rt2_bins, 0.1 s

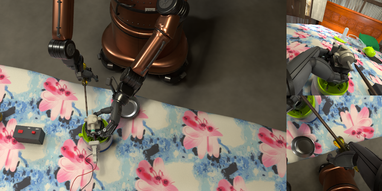R 582 -62 143, -32 77 -56, 21 -52 -83, 0, tips 26 44 97, 17 33 55, 5 33 55, -8 28 50. L 773 -6 138, 55 -76 -34, -81 -59 0, 56, tips 12 -4 105, 18 -72 106, 3 -72 105, -11 -76 102. Camera 1172 264 1273, -44 -11 -89, -25 97 1

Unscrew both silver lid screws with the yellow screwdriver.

0 127 129 133 150 136 129 255 128 128 128 128 128 128 128 128 128 128 128 128 128 128 128 128 128 128 126 128 128 128 128 128 128 128 128 128 128 128 128
